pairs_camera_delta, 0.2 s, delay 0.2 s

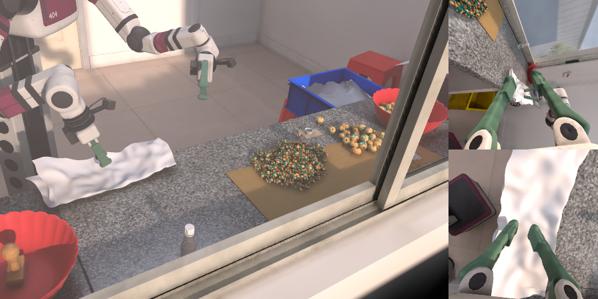R -311 19 1062, 21 69 69, 52 52 -68, 20. L -61 -174 1208, -2 72 -70, 7 -69 -72, 30. Camera 1433, 8 -83 -56

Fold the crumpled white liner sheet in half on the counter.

R: position x=-8 y=+19 z=+24 rotation rx=+6.8 ry=-1.8 rz=+2.9 grip=-2 | L: position x=+0 y=+0 z=+0
